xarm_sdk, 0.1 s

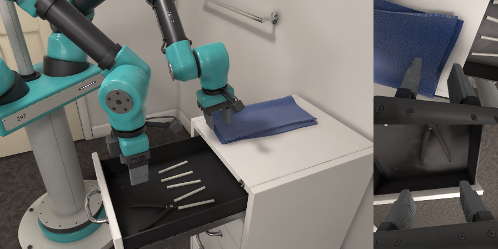R 696 -220 174, -1 0 -100, 85 -53 -1, 69. L 753 87 155, 10 12 -99, -61 -78 -16, 42. Camera 1074 -598 624, -45 71 -54, 85 53 0
right.set_servo_cartesian([695.7, -220.2, 174.4, -179.6, 0.2, 57.9])
right.set_gripper_position(623)
left.set_servo_cartesian([752.8, 87.1, 155.0, -171.1, -0.3, -38.0])
left.set_gripper_position(383)

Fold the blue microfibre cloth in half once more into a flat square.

right.set_servo_cartesian([695.3, -220.1, 174.7, -179.8, 0.3, 57.8])
left.set_servo_cartesian([753.1, 87.3, 155.2, -171.1, -0.3, -37.9])
